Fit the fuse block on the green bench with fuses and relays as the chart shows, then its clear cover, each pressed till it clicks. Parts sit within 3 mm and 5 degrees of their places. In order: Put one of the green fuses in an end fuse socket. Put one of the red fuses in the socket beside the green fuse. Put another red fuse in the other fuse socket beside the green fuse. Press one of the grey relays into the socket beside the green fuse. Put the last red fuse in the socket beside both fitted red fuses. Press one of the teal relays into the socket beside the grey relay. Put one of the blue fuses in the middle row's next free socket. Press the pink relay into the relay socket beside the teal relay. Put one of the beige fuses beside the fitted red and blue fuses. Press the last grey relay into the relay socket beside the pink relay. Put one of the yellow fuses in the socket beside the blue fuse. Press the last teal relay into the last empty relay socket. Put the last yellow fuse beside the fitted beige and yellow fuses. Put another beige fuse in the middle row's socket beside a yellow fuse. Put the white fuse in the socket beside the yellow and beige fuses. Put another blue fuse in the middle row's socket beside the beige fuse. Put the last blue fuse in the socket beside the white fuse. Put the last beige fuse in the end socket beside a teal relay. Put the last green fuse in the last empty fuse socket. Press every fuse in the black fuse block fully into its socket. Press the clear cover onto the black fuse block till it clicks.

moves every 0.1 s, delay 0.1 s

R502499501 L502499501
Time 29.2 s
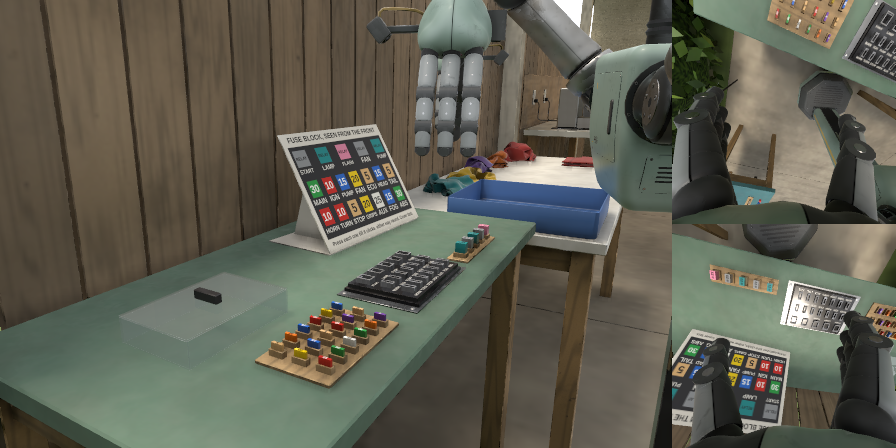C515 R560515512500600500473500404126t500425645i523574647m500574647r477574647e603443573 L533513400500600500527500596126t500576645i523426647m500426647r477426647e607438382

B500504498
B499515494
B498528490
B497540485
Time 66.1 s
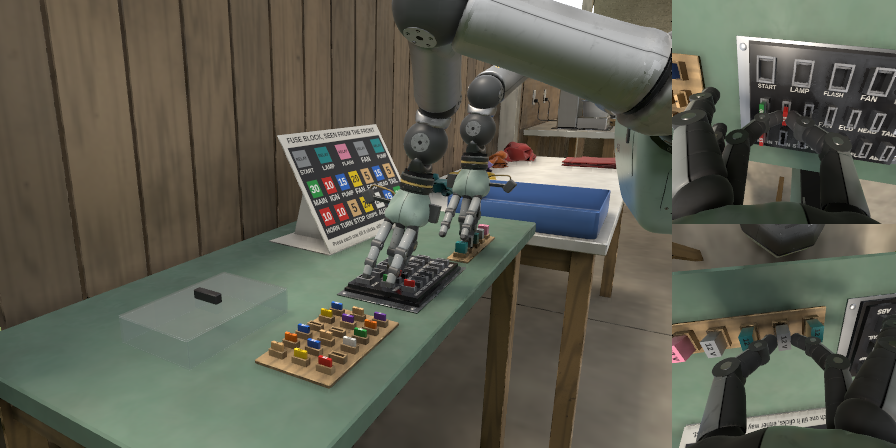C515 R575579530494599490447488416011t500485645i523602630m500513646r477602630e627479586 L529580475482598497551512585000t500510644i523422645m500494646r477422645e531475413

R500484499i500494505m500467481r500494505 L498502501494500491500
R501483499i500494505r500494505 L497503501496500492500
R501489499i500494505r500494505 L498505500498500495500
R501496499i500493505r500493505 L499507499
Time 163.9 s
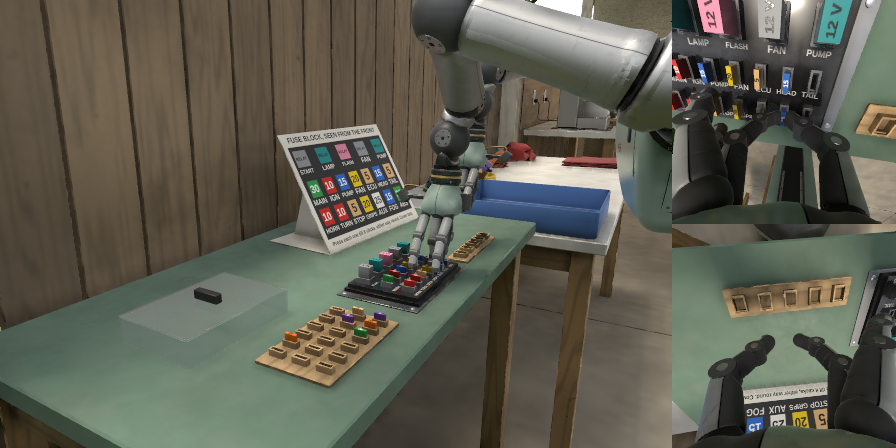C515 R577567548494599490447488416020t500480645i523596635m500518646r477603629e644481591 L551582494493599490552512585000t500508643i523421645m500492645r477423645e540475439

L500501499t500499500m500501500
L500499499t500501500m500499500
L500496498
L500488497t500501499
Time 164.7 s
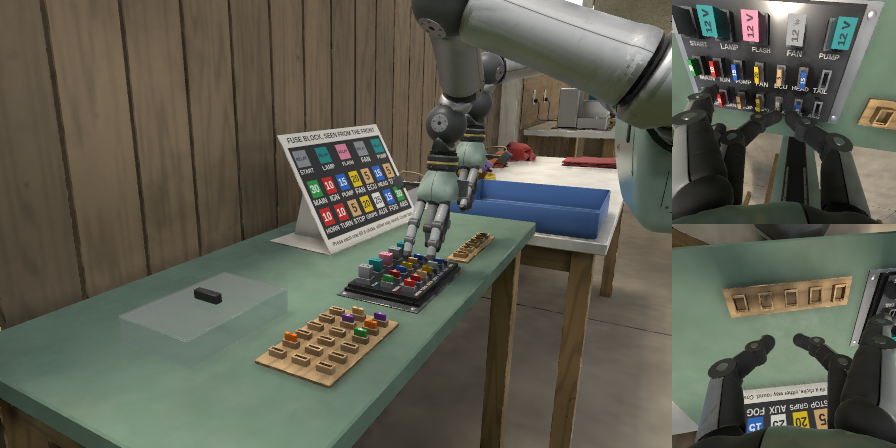C515 R577567548494599489447488416020t500480645i523596635m500518646r477603629e644481591 L546573487493599490552512584004t500511644i523417643m500489646r477417643e538469429

L467494459t500503501i500484490m500498501r500487492
L467497458i500488491r500488491
L467499458t500502501i500493494r500490493
L468500458e496498463
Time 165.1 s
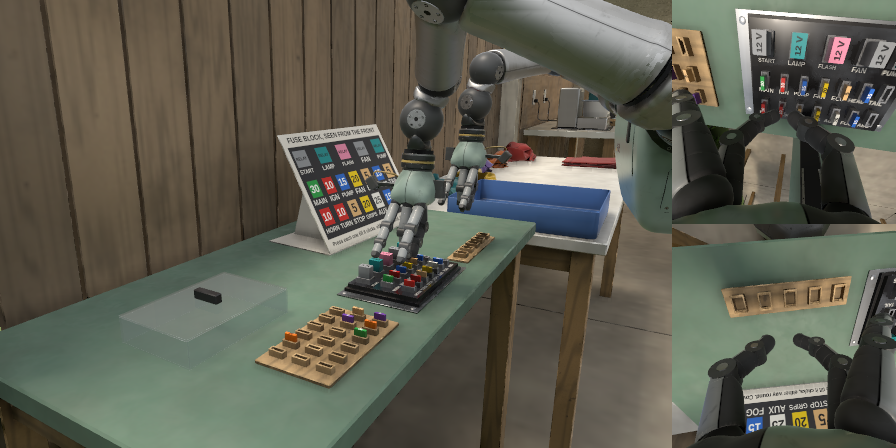C515 R577567548494599489447488416020t500480645i523596635m500518646r477603629e644481591 L531572469493599490552512585008t500514644i523402633m500488647r477402633e533468410

L469501457r500496497e498498464
L469504457i500496496
L469507459r500499499
L471511462i500496496
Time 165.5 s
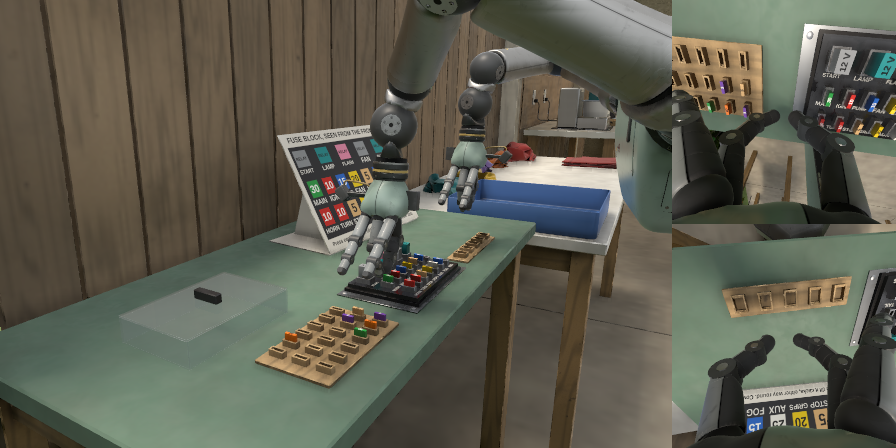C515 R577567548494599489447488416020t500480645i523596635m500518646r477603629e645481591 L517574451494599490552512585009t500514645i523401632m500488647r477397629e532469393

L475515467i500498498
L486519479r500498498
L495520491
L499516498
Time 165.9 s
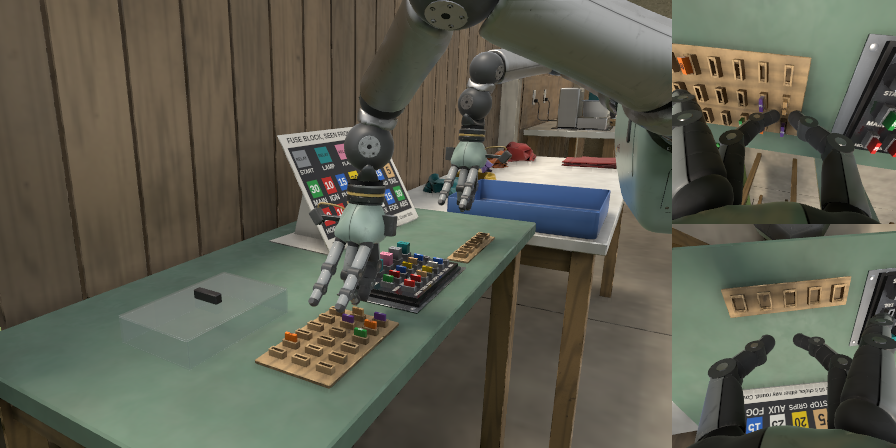C515 R577567548494599490447488416020t500480645i523596635m500518646r477603629e645481591 L509582442494599490552512585009t500514645i523402633m500488647r477400631e530474386

L500510500i500498498
hold
L501500499500500500500i500495495
Li500494495
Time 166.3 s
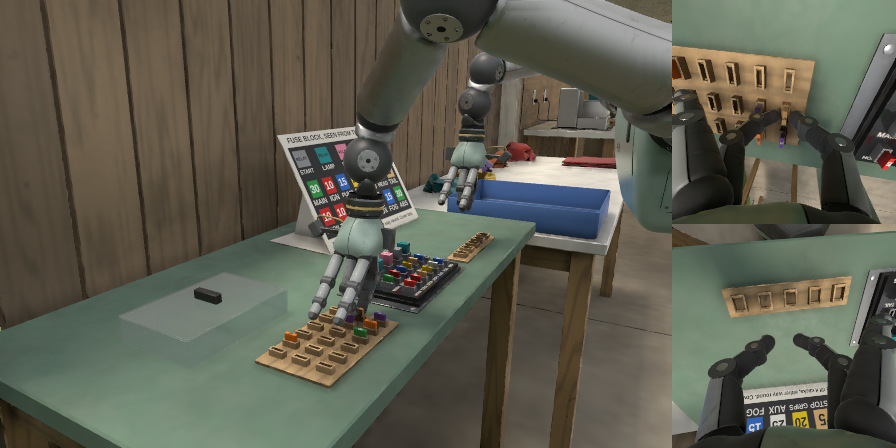C515 R577567548494599490447488416020t500480645i523596635m500518646r477603629e644481591 L509584442493599490552512584009t500514645i523403634m500488647r477399631e530476387

hold
hold
hold
L501500500
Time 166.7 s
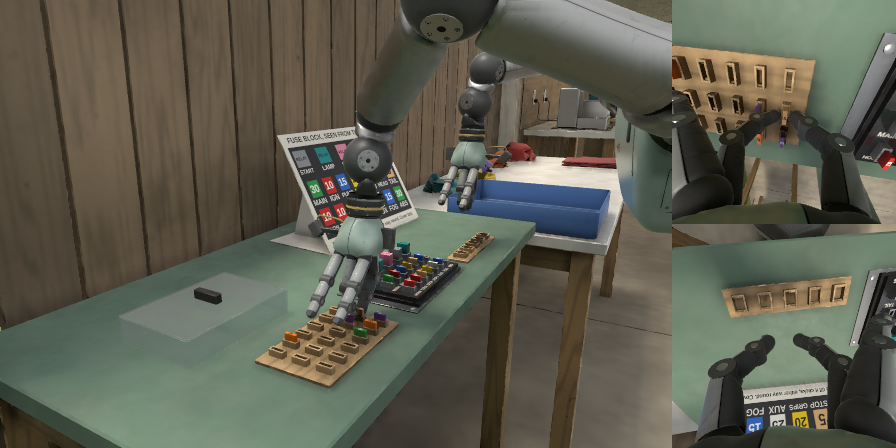C515 R577567548494599490447488416020t500480645i523596635m500518646r477603629e644481591 L509585442494599490552512584009t500514645i523398629m500488647r477399631e530476387

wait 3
Lt500497500m500503500r500498498
L501499499t500495500m500505500
hold
Lt500495500m500505500
Lt500499499m500502499
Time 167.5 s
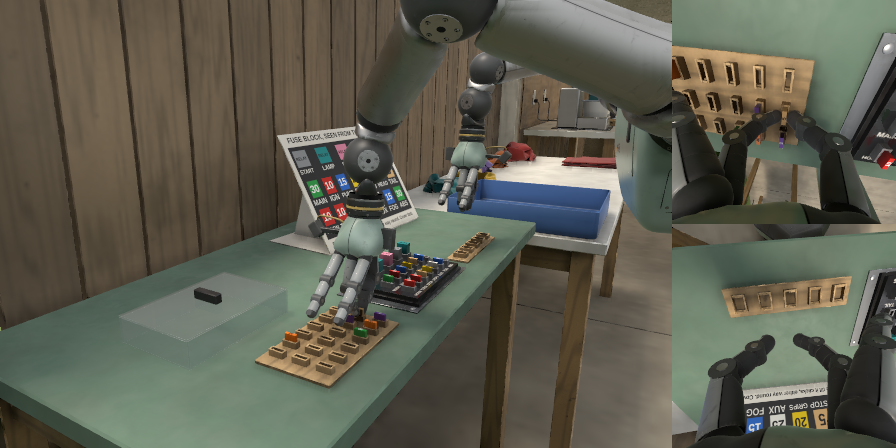C515 R577567548494599490447488416020t500480645i523596635m500518646r477603629e644481591 L509585442493599490552512584003t500511645i523397629m500491647r477400631e530476387

L501499499t500491496i500502501m500515493r500499499
Lt500483491i500505504m500527484r500502502
Lt500477487i500506505m500533478r500505504
L501497500i500506505r500507505
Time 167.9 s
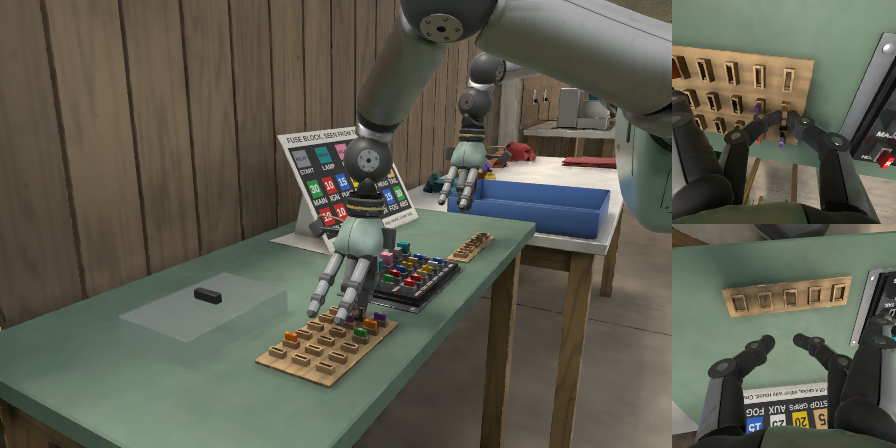C515 R577567548494599490447488416020t500480645i523596635m500518646r477603629e644481591 L509584442493599490552512584000t500510644i523401632m500493646r477401633e530476387

L501492500i500506505m500532479r500507505
L503485503i500506505r500507505
L507479508i500507505r500507504
L514477519501500501500i500506504r500507504e505485514
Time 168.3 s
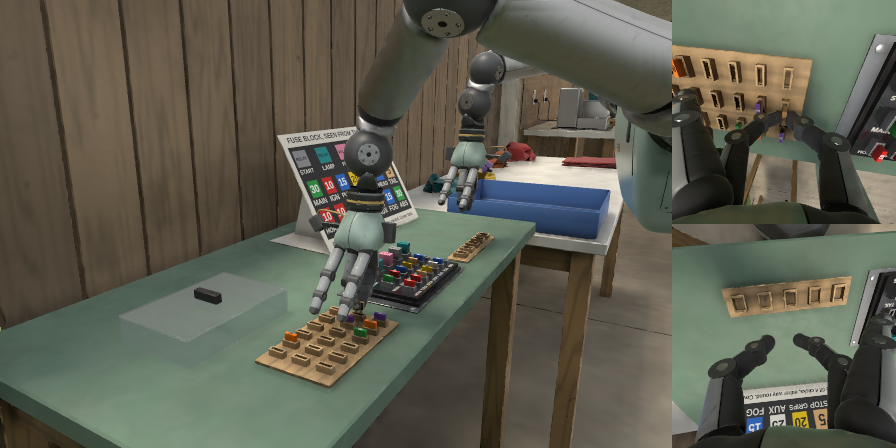C515 R577567548494599490447488416020t500480645i523596635m500518646r477603629e644481591 L510580443493599490552512585000t500509644i523407637m500493646r477409639e531473388

L521480532501500502500
L525484539501500503500i500503502r500506503
L525489541501500503500i500503502r500506503
L525492541502500502500
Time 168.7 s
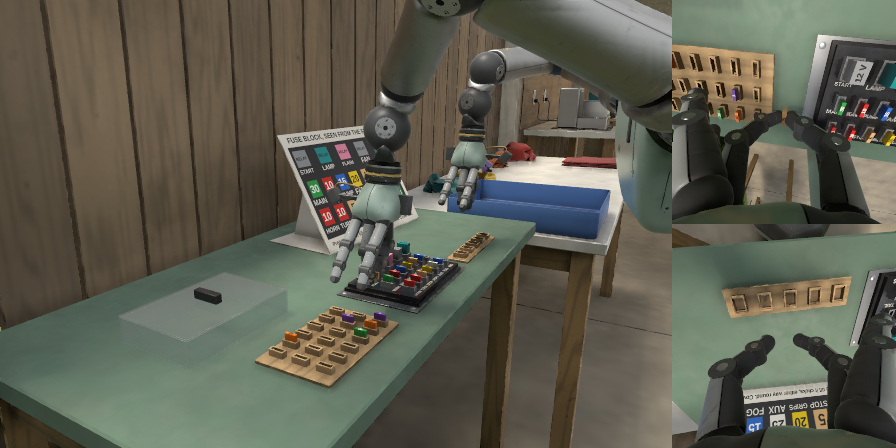C515 R577567548494599490447488416020t500480645i523596635m500518646r477603629e644481591 L519572458490599491552513585000t500509644i523412641m500493646r477417643e533468400

L526494542502500502500i500501501r500504502
L527496542502500503500
L527498542502500503500e508499541
L526500542502500502500i500498498e510500541
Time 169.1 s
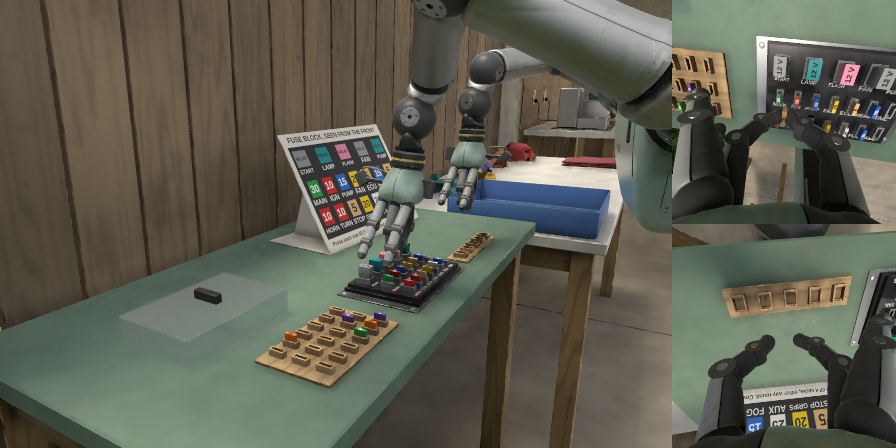C515 R577567548494599490447488416020t500480645i523596635m500518646r477603629e644481591 L530570477486599493551513585000t500509644i523414642m500493646r477421645e535467417

L525502542502500502500
L525505540502501503500
L524507538502501503500
L521509532502500502500
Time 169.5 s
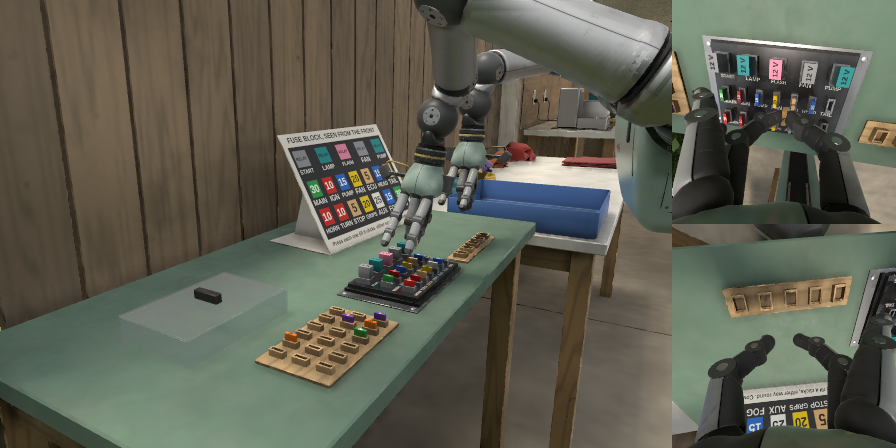C515 R577567548494599490447488416020t500480645i523596635m500518646r477603629e644481591 L541572495482598496551513585000t500509644i523416643m500493646r477421645e541469435

L516511524502500501500
L509512514
L504511506501500501500
L501508501
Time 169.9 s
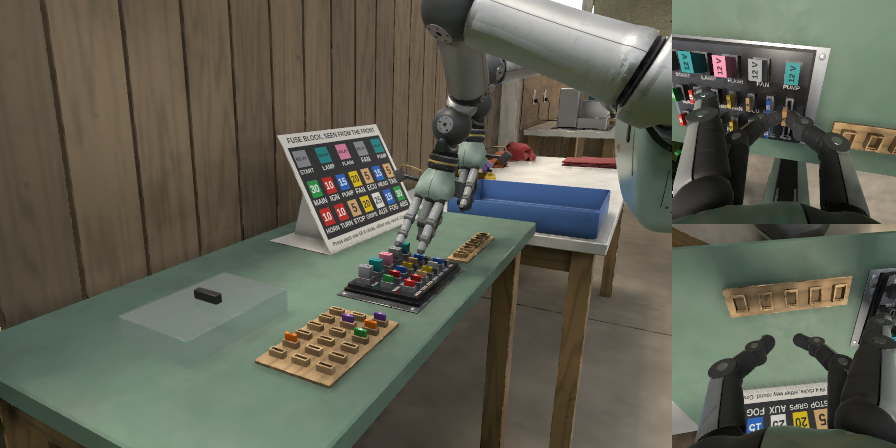C515 R577567548494599489447488416020t500480645i523596635m500518646r477603629e644481591 L547577505481598497551513585000t500509644i523416643m500493646r477422645e544473444

hold
L501500499
hold
hold
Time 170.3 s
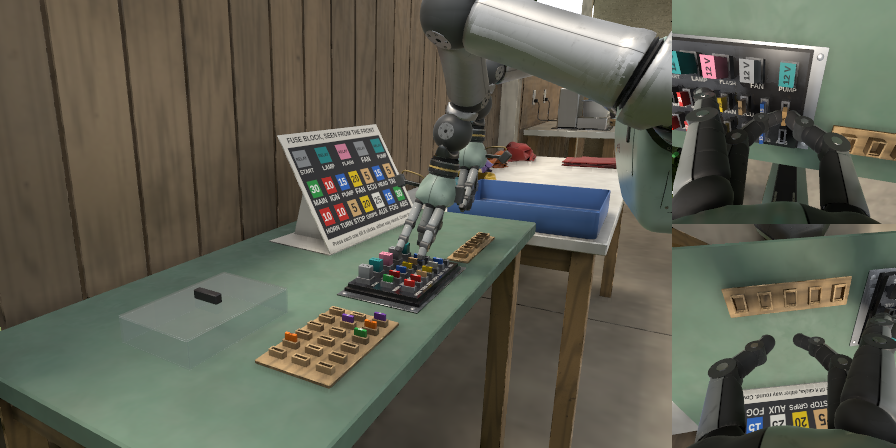C515 R577567548494599489447488416020t500480645i523596635m500518646r477603629e644481591 L547578506480598498551512585000t500509644i523416643m500493646r477422645e544474444

L500502498
L500504498
L501503498
L501502498
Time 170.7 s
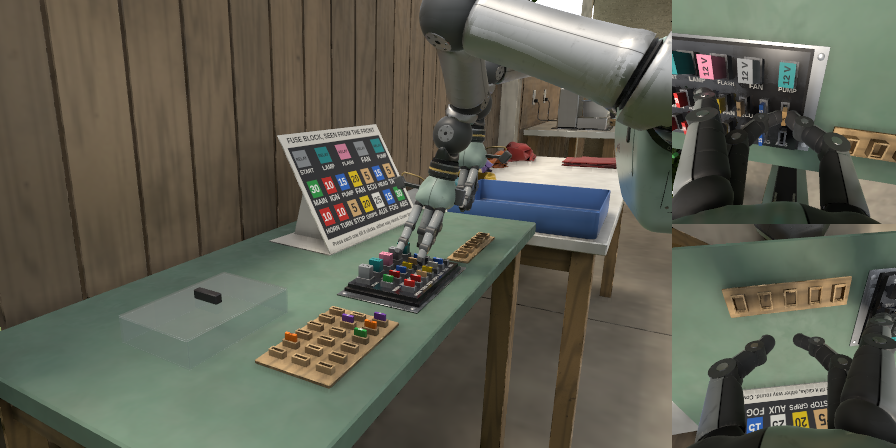C515 R577567548494599489447488416020t500480645i523596635m500518646r477603629e644481591 L547580505480598498551512585000t500509644i523416643m500493646r477422645e544474444

L502501497
L504501497500500499500
L502501498498500495500
L499501500495500492500
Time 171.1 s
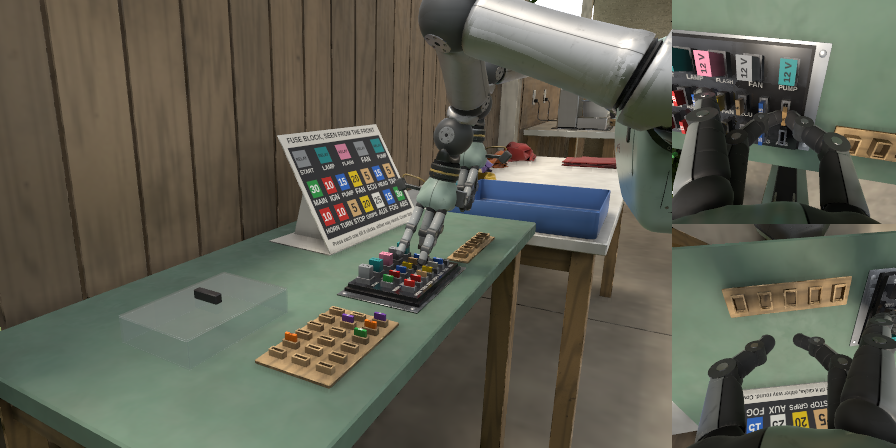C515 R577567548494599489447488416020t500480645i523596635m500518646r477603629e644481591 L547580505483598496551512585000t500509644i523416643m500493646r477422645e543475444

L498502501494500491500
L498503501495500492500
L498506500
L499508499
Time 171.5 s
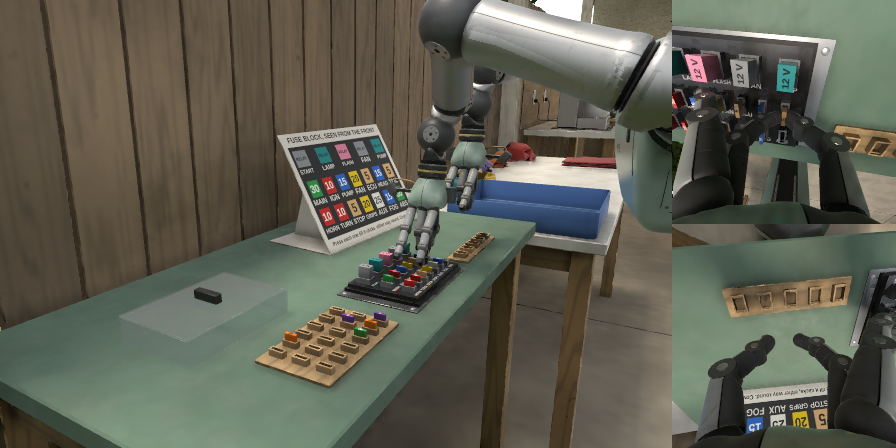C515 R577567548494599489447488416020t500480645i523596635m500518646r477603629e644481591 L546581506493599489552513584000t500509644i523416643m500493646r477422645e544478446

L500507499
hold
hold
L500503499t500489495i500497498m500518491
L500502499t500501500i500499500m500501500
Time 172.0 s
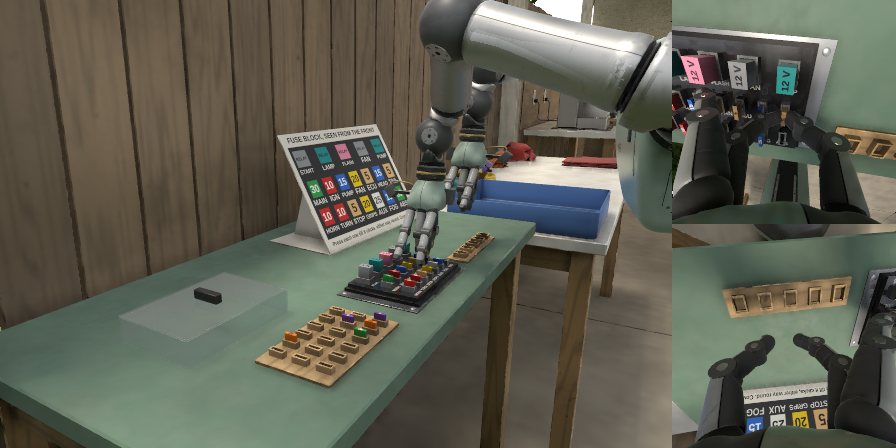C515 R577567548494599490447488416020t500480645i523596635m500518646r477603629e644481591 L546582506493599489552513584000t500509644i523416643m500493646r477422645e544478447

L500500499m500500501
L500497498t500501500m500500499
L500487496t500501500m500500499
L498478492t500501500m500500499r500498499
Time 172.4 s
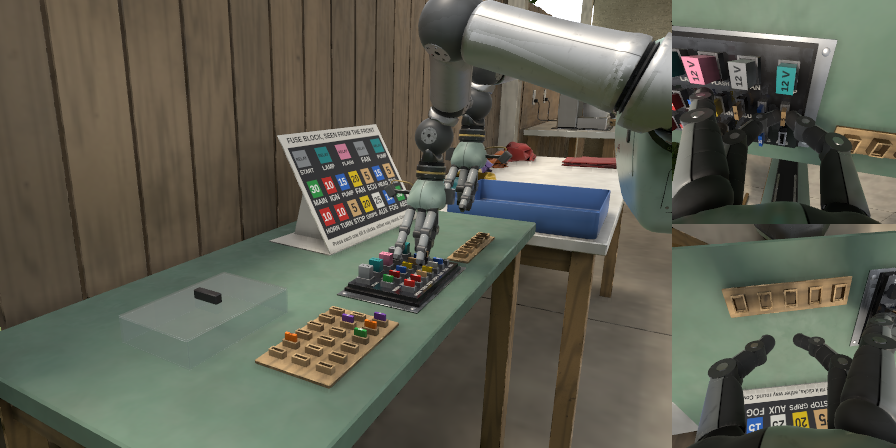C515 R577567548494599489447488416020t500480645i523596635m500518646r477603629e644481591 L546581505493599489552513584002t500511644i523416643m500490646r477422645e544476446

L492477478t500502500i500497498m500498500r500496498
L485481463i500490493m500497501r500487493
L481487454t500503501i500490493m500497501r500485491e486486459
L480491451i500490493r500483489
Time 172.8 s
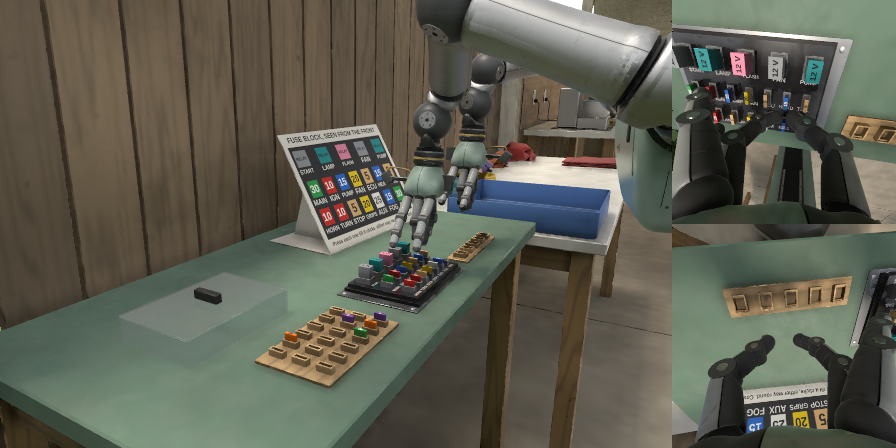C515 R577567548494599489447488416020t500480645i523596635m500518646r477603629e644481591 L541572495493599490552512584005t500512644i523411640m500489646r477414641e539470431

L481494451i500490492r500488491
L482496453i500491493m500499500r500491493
L481498452t500501500
L479500450r500496496
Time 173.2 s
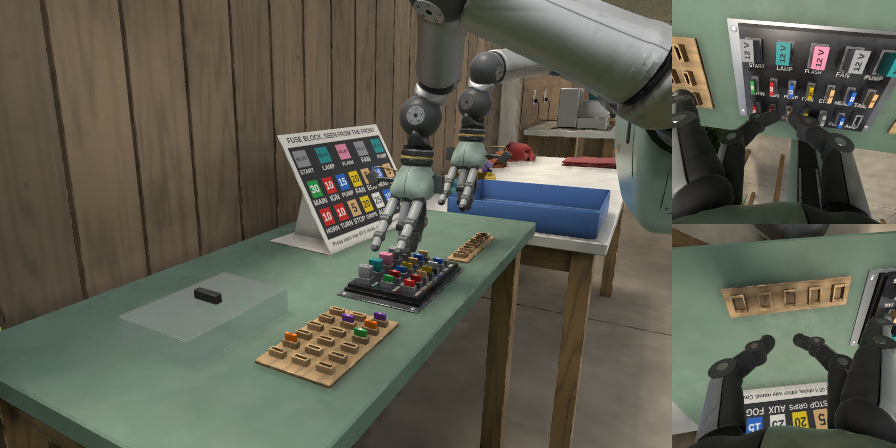C515 R577567548494599489447488416020t500480645i523596635m500518646r477603629e645481591 L532570474493599490552512584008t500514645i523400631m500488647r477401632e534467411

L479501451r500498498
L479503452r500498498e499500459
L479504454r500497497e501501462
L479505452e502505460
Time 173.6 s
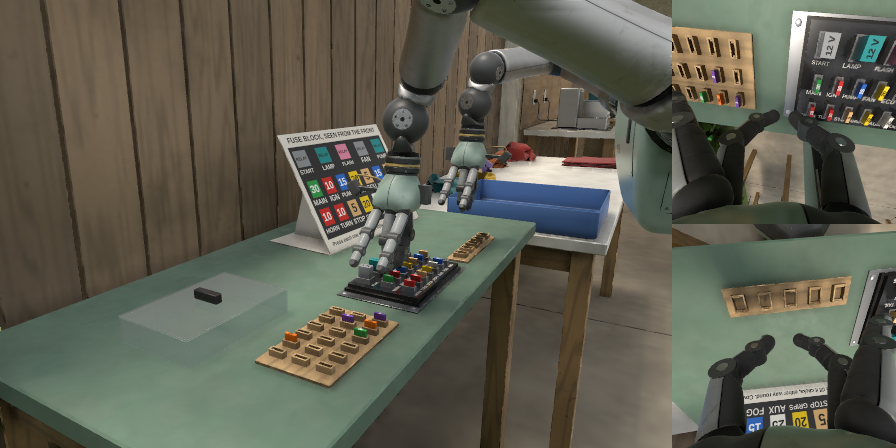C515 R577567548494599489447488416020t500480645i523596635m500518646r477603629e645481591 L523571453493599490552512584009t500514645i523398630m500487646r477400631e533467391

L480507452e503507460
L482508454
L483510457
L485513463
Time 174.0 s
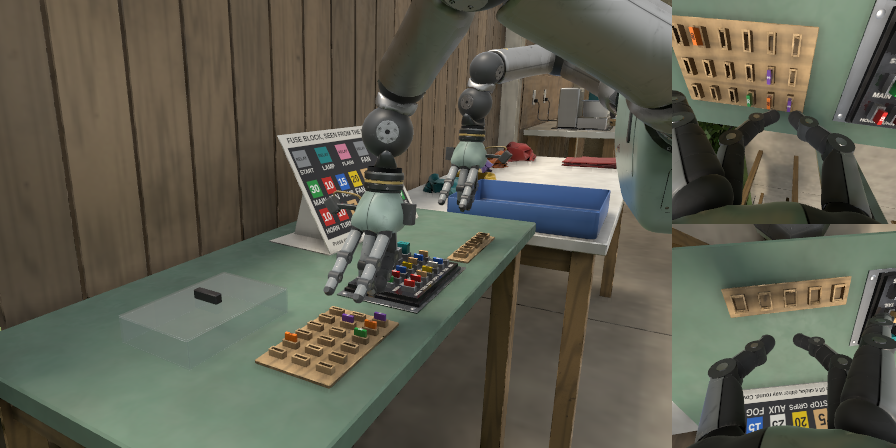C515 R577567548494599489447488416020t500480645i523596635m500518646r477603629e645481591 L514575432493599490552512584009t500514645i523398630m500487646r477400631e535471373

L491517477
L496519490
L499515497
L500509498
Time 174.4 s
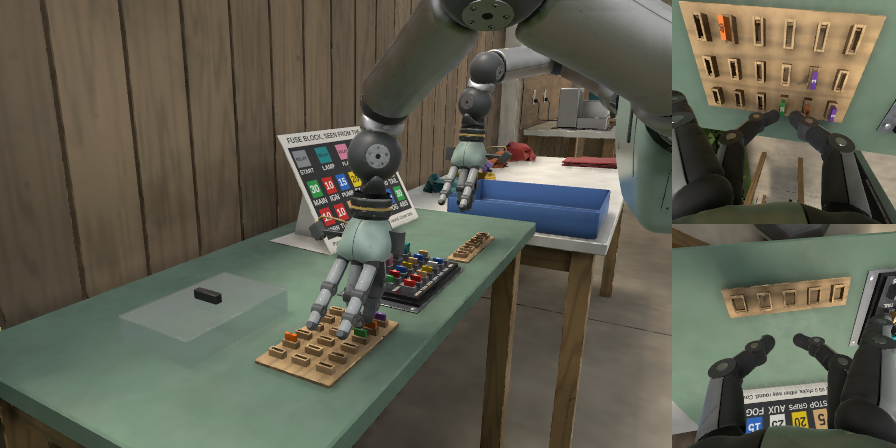C515 R577567547494599490447488416020t500480645i523596635m500518646r477603629e644481591 L510582424493599490552512584009t500514645i523398630m500487647r477400631e534476369

hold
hold
L501499500
hold
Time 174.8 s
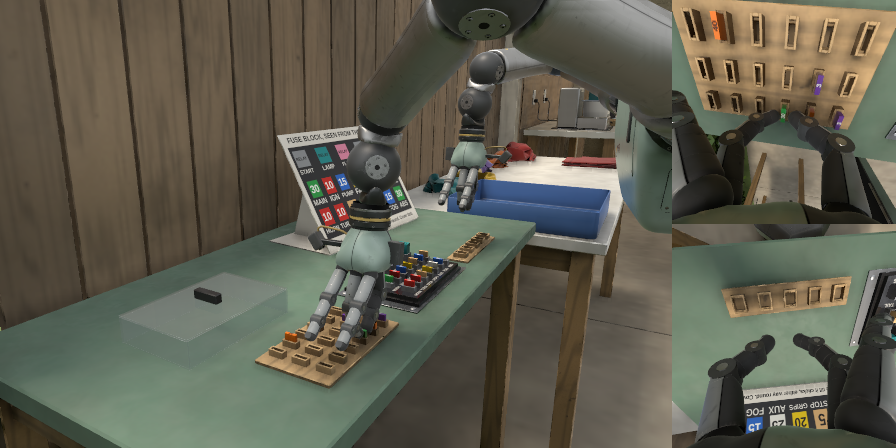C515 R577567548494599490447488416020t500480645i523596635m500518646r477603629e644481591 L510584423493599490552512584009t500514645i523398630m500487646r477400631e534477369

Lt500499500m500502500r500498498
L500500499t500495500m500505500
L500501499
Lm500505500
Lm500501500
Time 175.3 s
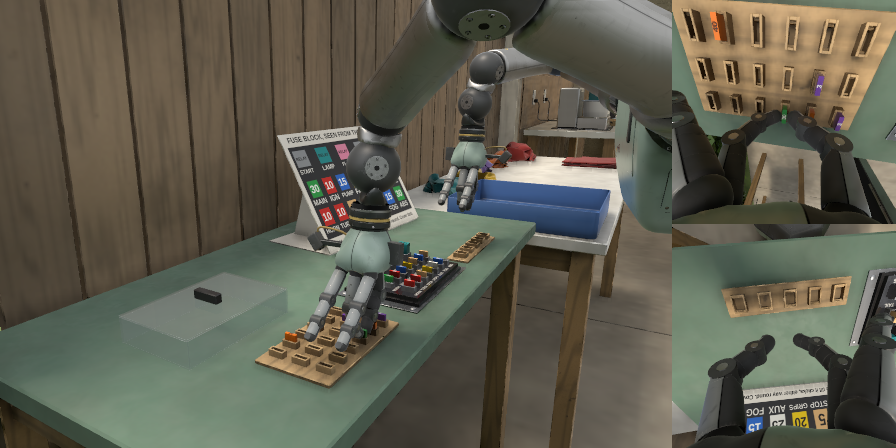C515 R577567548494599490447488416020t500480645i523596635m500518646r477603629e644481591 L509584423493599490552512584003t500511645i523398630m500491647r477400632e534477369

Lt500493497i500501501m500513494r500498498
Lt500484492i500504503m500526485r500501501
Lt500478487i500507506m500534477r500504504
L501498499m500532479r500506505
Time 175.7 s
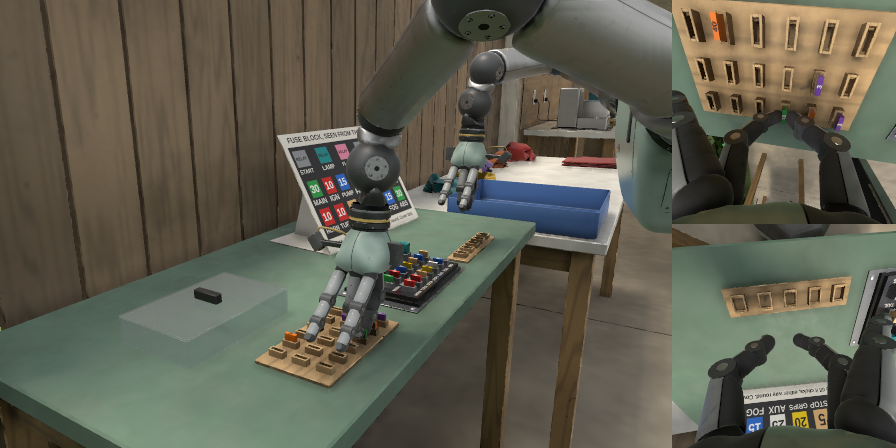C515 R577567548494599490447488416020t500480645i523596635m500518646r477603629e644481591 L509584423493599490552513584000t500510644i523400632m500493646r477402633e534477369

L500494499i500506505m500533479r500507505
L501489500i500506505r500507505
L505482507i500506505e502490506
L510478515r500505503e502485511
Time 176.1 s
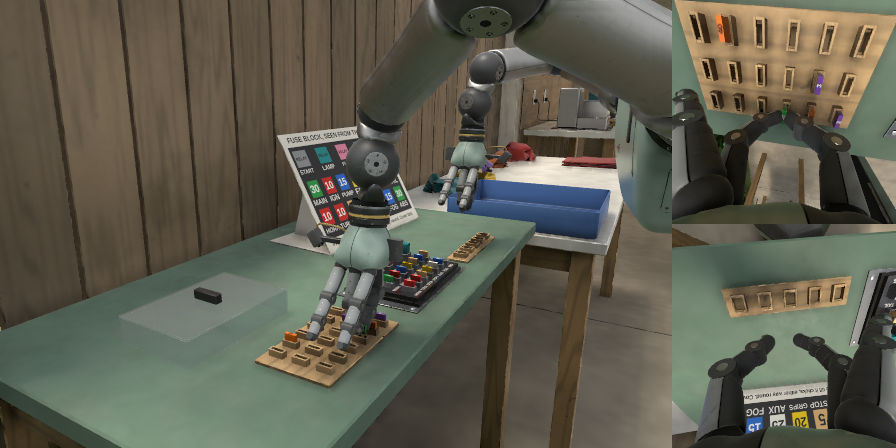C515 R577567548494599490447488416020t500480645i523596635m500518646r477603629e644481591 L509582423493599490552512584000t500509644i523406637m500493646r477408638e535476369

L517480528501500501500e499486520
L524484539501500502500e496488529
L528488543501500502500r500504502e495490535
L529492544502500502500e496492538
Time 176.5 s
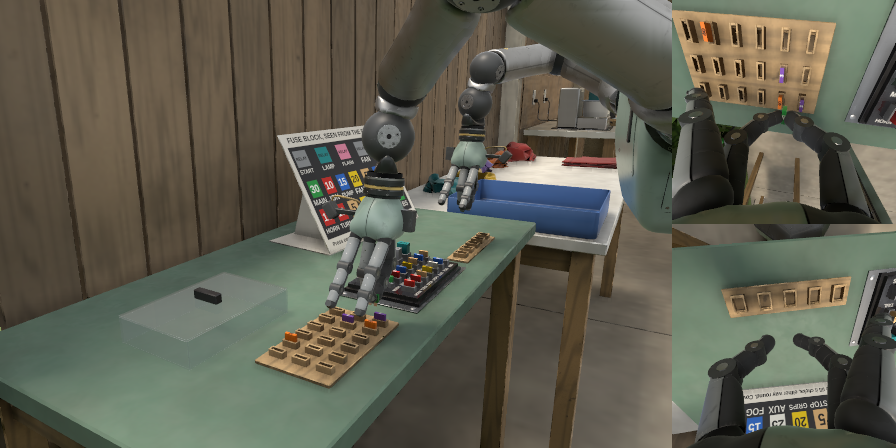C515 R577567548494599490447488416020t500480645i523596635m500518646r477603629e644481591 L518573437491599491552513584000t500509644i523412641m500493646r477414641e534468381

L528494543502500502500i500499499r500504502
L528495541502500502500r500504502
L528496543502500502500
L528498545501500502500
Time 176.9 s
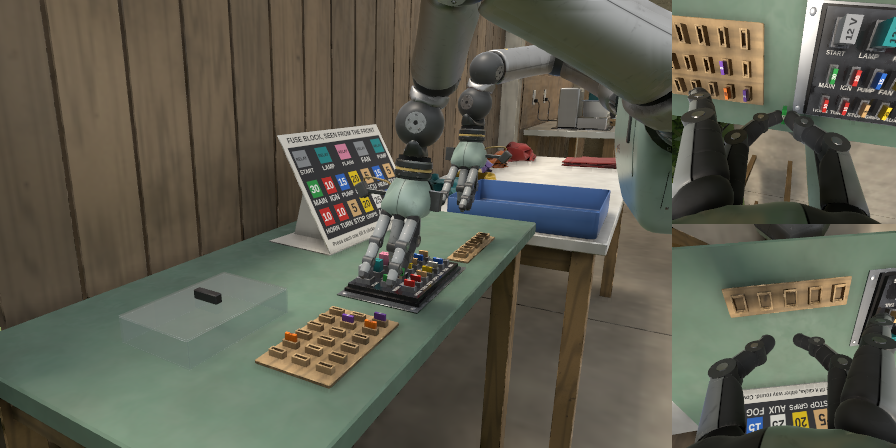C515 R577567548494599490447488416020t500480645i523596635m500518646r477603629e644481591 L530571457487599493551512585000t500509644i523414642m500493646r477418643e533466399

L528499544501500502500r500503501
L528500543502500502500e508498546
L528501542502500502500
L527502542502500502500
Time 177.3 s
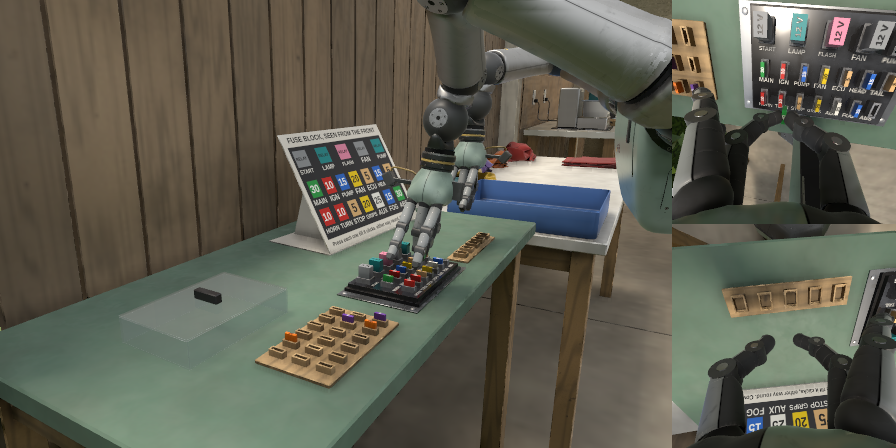C515 R577567548494599490447488416020t500480645i523596635m500518646r477603629e644481591 L542571477484599495551513585000t500509644i523415643m500493646r477421645e537465420

L526505541502500502500
L524507539502500502500
L519509530502501502500
L513511520
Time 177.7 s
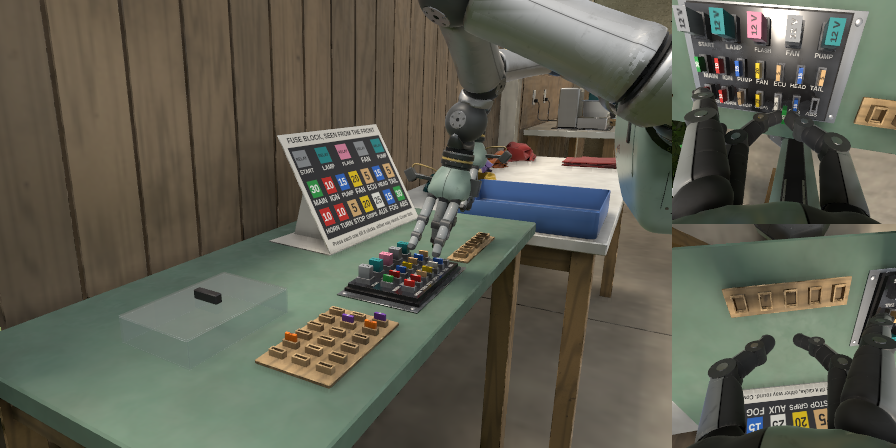C515 R577567548494599490447488416020t500480645i523596635m500518646r477603629e644481591 L553573495481598497551513585000t500509644i523415643m500493646r477422645e543469438

L508512510
L504511504
L501506500
hold
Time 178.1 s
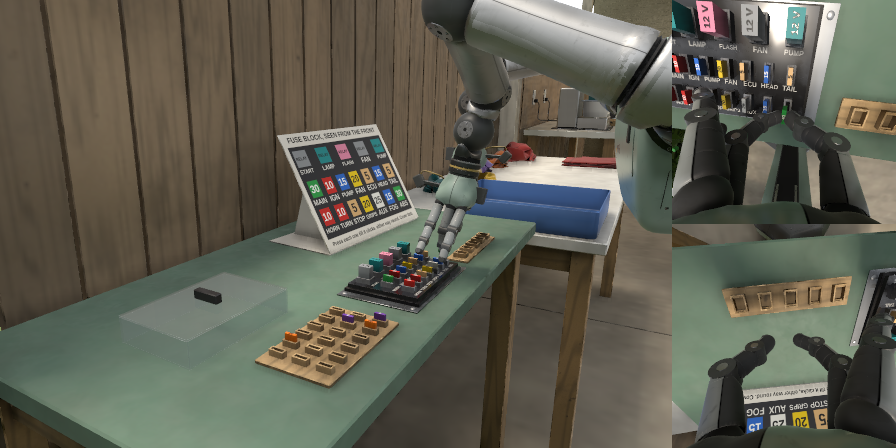C515 R577567548494599490447488416020t500480645i523596635m500518646r477603629e644481591 L556579499481598497551512585000t500509644i523415643m500493646r477422645e544472442

hold
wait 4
L500499498
hold
hold
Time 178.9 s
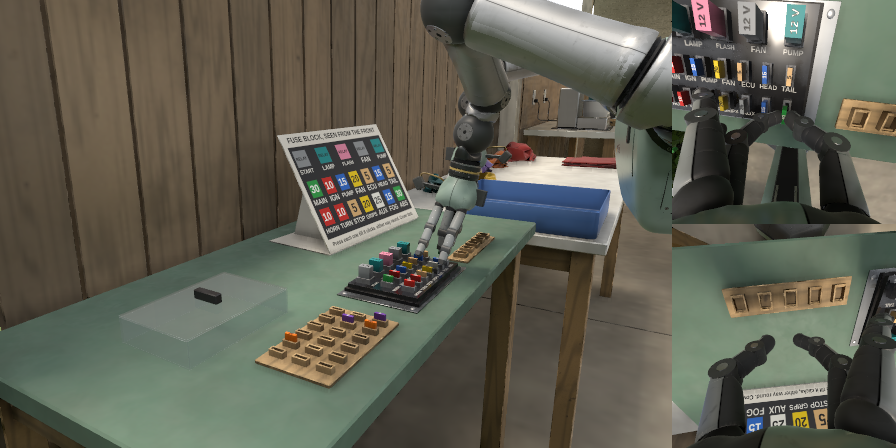C515 R577567548494599489447488416020t500480645i523596635m500518646r477603629e644481591 L556579499481598497551512585000t500509644i523415643m500493646r477422645e544472442

hold
L501502500
L501504500
L502504500
L502503499
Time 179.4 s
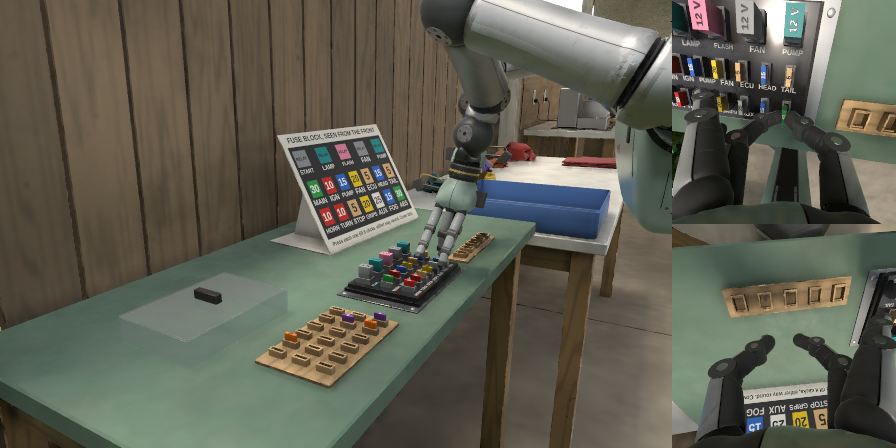C515 R577567548494599489447488416020t500480645i523596635m500518646r477603629e644481591 L556580500481598497551512585000t500509644i523415643m500493646r477422645e544473443

L503502497
L504501497
L502501498498500496500
L500501499495500491500
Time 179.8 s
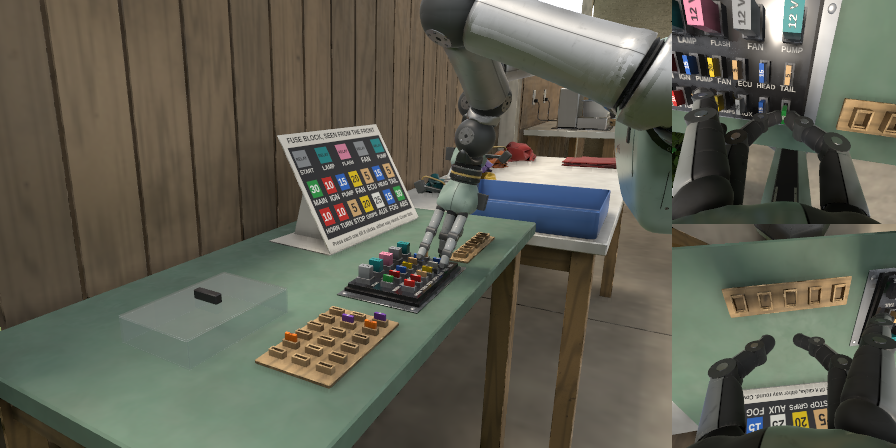C515 R577567548494599489447488416020t500480645i523596635m500518646r477603629e644481591 L557581499481598497551512585000t500508643i523415643m500493646r477422645e543473443

L498502500494500491500
L498503501495500492500
L499506500
L500508499
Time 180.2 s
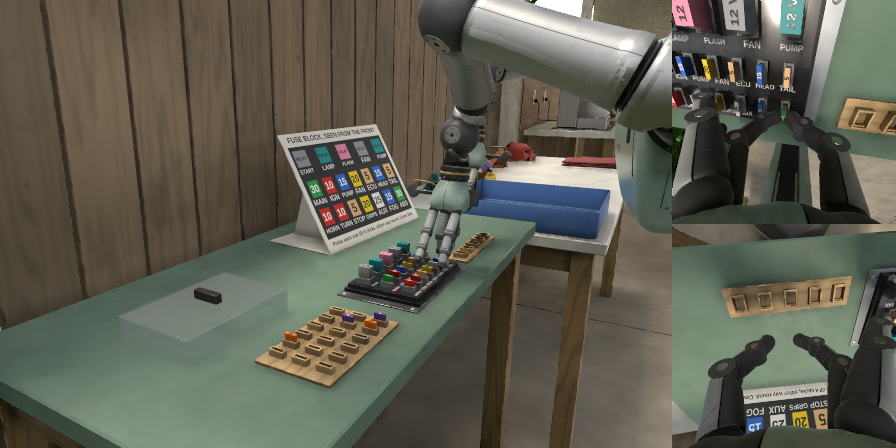C515 R577567548494599490447488416020t500480645i523596635m500518646r477603629e644481591 L556581500493599490552513584000t500508643i523415643m500492646r477422645e543476444

L500507499t500481490m500533478r500501500
hold
hold
Rt500504500i500507494m500497500 L501503499t500490495i500498499m500518491
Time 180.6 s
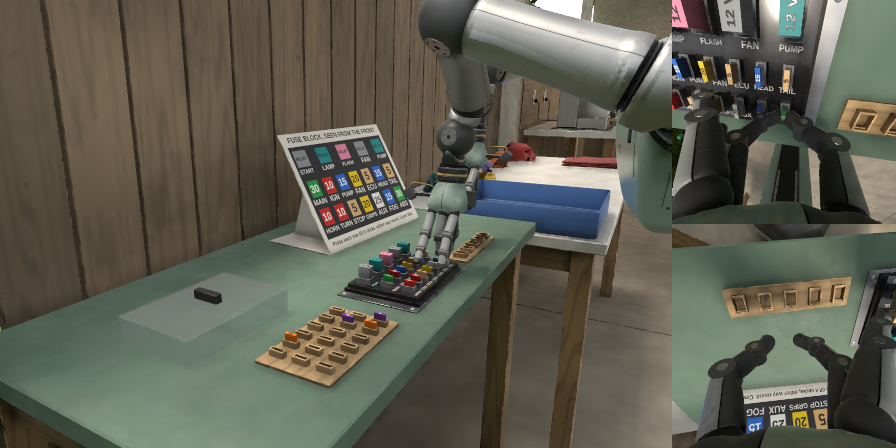C515 R577567548494599490447488416020t500480645i523596635m500518646r477603629e644481591 L556582500493599490552513584000t500508643i523415643m500492645r477423645e543476444

Rt500505500m500496500 L501502499t500501500i500499500m500501500r500499500
Rt500505500m500496500 L501500499m500500501
Rt500505500m500496500 L500497498t500501500
Rt500505500m500496500 L500487498t500501500i500501500m500501500
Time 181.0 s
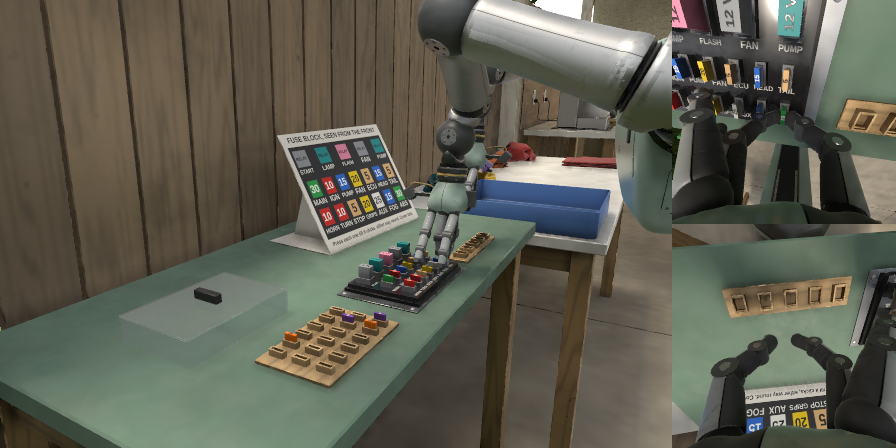C515 R577567548494599489447488416013t500484645i523600631m500515646r477603629e644481591 L556582500493599490553513584002t500510643i523415643m500490647r477422645e543476444

R500498497t500505500m500496500 L497477497t500501500i500499500m500500499r500499499
R497494490t500505500m500495500e492490496 L485474490t500505500i500498499m500495499r500496498
R493490481t500505500m500495500e484486493 L472475481501500501500t500510501i500490493m500490500r500487493
R486490470t500505500m500495500 L462479476t500511501i500490493m500489500r500483490
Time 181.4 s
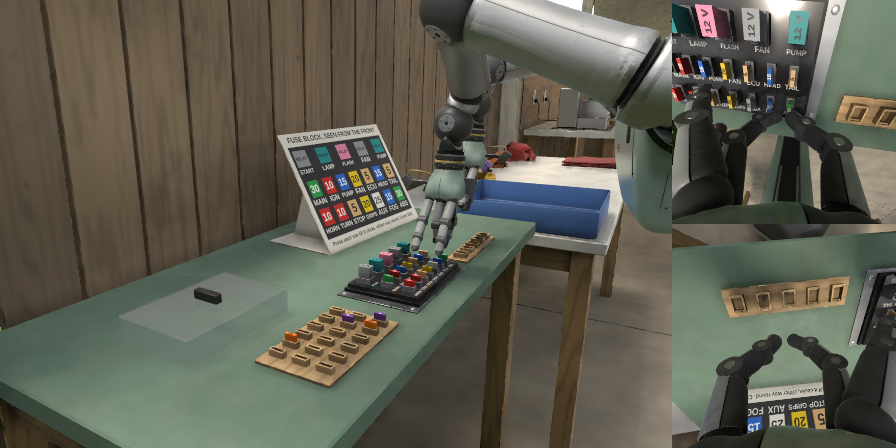C515 R576565545494599489447488416003t500490645i523601631m500510646r477603629e641477589 L551573498493599490553512584006t500512643i523413642m500489646r477420644e541469436

R481494459t500504500m500495500 L458483475501500501500i500493495r500484490e493487470
R479500455t500503499m500496499 L458488476502500501500i500488491r500488491e494490472
R480504455t500511495i500499500m500484492r500498502 L458489476502500502500r500492494
R482506456t500519490i500497503m500473484r500495505 L458491475501500502500t500502500i500493494r500495496
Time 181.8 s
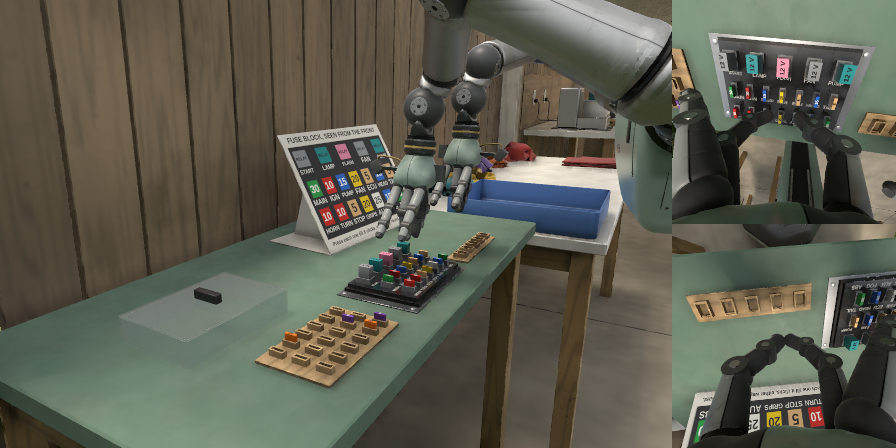C515 R568564528494599490447488416000t500492645i523601631m500507647r477603629e623472581 L532566487491599492552511585024t500521644i523404635m500479646r477402633e538464422

R483508455t500524486i500494505m500466477r500494505e456496474 L457491474501500502500
R483511456i500494505r500493506e458498473 L458493474502500502500i500496496r500499499
R484513459i500494505r500494505 L458494474502501502500
R487514467i500494504r500494505 L458495475501500502500
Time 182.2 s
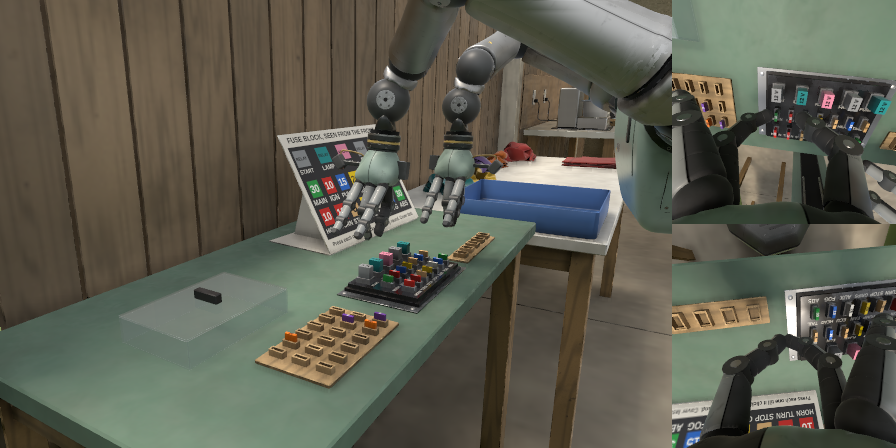C515 R559569509494599490447488416000t500495644i523594636m500506646r477597634e604471570 L513563476489599495552510585026t500523644i523401633m500479646r477398630e536464411

R490514476r500494504 L459496475501500502500r500498498
R493512486i500498501r500495503 L460496475502500502500
R496510493r500497502 L460496474502500502500
R499506497i500503498r500495503 L461498474501500502500
